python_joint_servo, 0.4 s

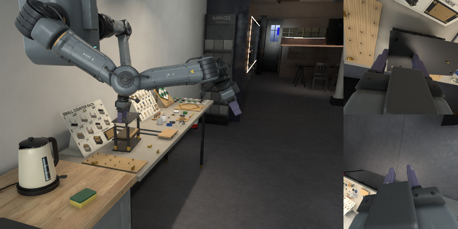R joints 51 -5 -23 54 -49 -57 69, 707 45 415, 45 37 -81, 18 -93 -33, 33. L joints 29 97 -108 120 -20 -28 -84, 47 486 201, -11 8 -99, 1 100 8, 68. Torso joints 785. Base. Camera 631 -1096 690, -16 95 -26, 98 17 2
right.servo_j([0.890, -0.085, -0.405, 0.950, -0.853, -0.995, 1.213])
right.gripper.move(0.033)
left.servo_j([0.503, 1.693, -1.881, 2.103, -0.343, -0.488, -1.466])
left.gripper.move(0.068)
torso.move(0.785)
base.move(0.000, 0.000, 0.000)

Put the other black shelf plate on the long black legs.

left.servo_j([0.495, 1.664, -1.887, 2.080, -0.328, -0.503, -1.462])
left.gripper.move(0.058)
